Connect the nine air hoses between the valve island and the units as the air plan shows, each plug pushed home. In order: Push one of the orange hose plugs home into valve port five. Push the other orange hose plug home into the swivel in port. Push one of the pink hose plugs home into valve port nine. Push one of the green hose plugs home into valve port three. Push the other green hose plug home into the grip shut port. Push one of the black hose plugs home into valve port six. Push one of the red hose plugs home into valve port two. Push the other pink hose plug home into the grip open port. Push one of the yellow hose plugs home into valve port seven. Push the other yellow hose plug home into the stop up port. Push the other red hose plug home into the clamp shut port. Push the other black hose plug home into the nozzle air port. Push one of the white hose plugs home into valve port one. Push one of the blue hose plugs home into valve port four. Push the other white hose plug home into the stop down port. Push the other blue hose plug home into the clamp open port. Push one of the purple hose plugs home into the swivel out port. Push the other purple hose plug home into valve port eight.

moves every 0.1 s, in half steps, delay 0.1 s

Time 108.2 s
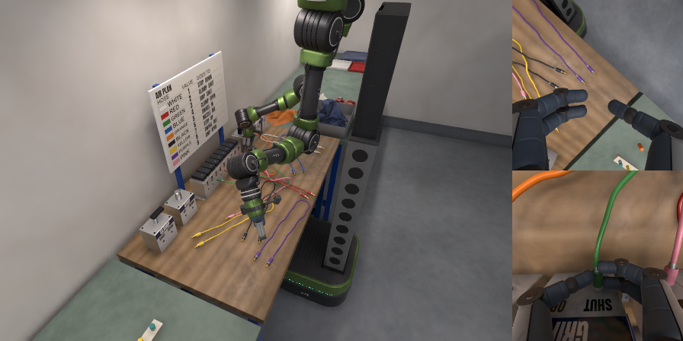C538 R483733600500600500462500407005t500487628i512507631m488511630e555641589 L496685404517598504517501401026t500522629i512479630m488479630e539648484

R502498500t500513492i500488493m500490495
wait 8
Rt500511493i500491494m500492496 L504510516498486502500
R502496502t500503497i500500497m500499498 L504526534499470506500
R504484501500498502500t500494500i500510499m500507500 L504552564499446508500
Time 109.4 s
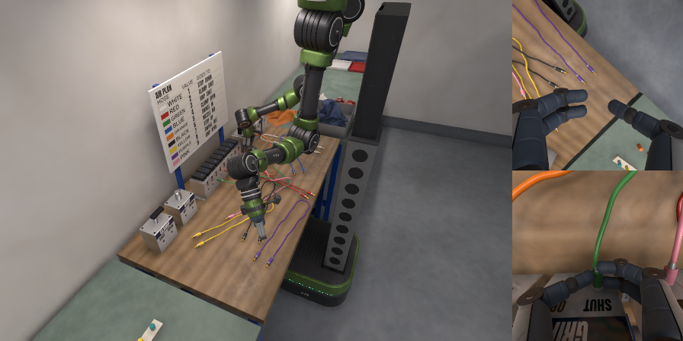C538 R483733599500600500462500407004t500487628i512507631m488511630e555641589 L496686405516599504520500402026t500522629i512479630m488479630e539648484

R508468501498496502500t500491502i500513500m500510501 L503572588499430510500
R519444506498488500500t500490502i500513499m500510501 L503590608497414510500
R536428516498478496500t500494501i500508500m500506501 L504598618495406511500
R561420535497466494500t500498500m500502500 L505602622491402509500
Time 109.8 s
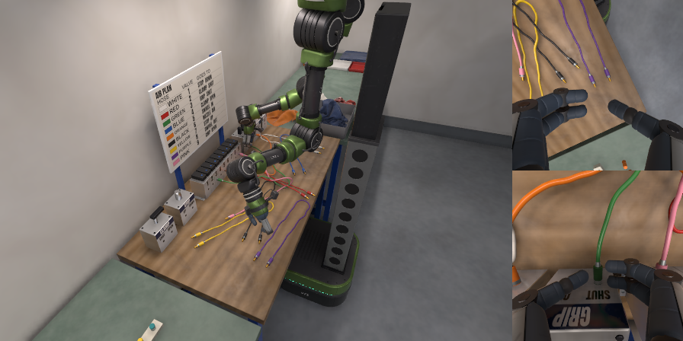C538 R484727600499600500466499406024t500479629i512520630m488520630e559642589 L496698419508599508555502417026t500522629i512479630m488479630e542648489

R587420552495454491500 L505602620489402505500
R609426565495442491500 L506602614488410501500
R622428572495430489500 L507600604490420499500
R630430575497422490500i500499500 L506596582492434497500
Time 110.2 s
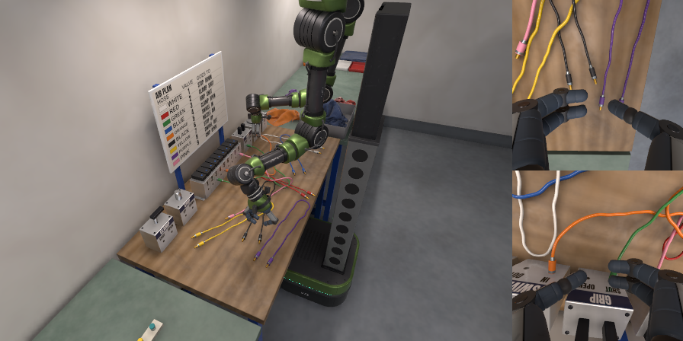C538 R497715607504600497490498401027t500478629i512522630m488521630e576647591 L496714438502600504590500455026t500522629i512479630m488479630e548648494

R632430576499416490500 L505590558491448495500
R634428576503416492500 L502574532494466497500
R632428574507418491500 L500554516496482499500
R628428571511426493500 L499530506
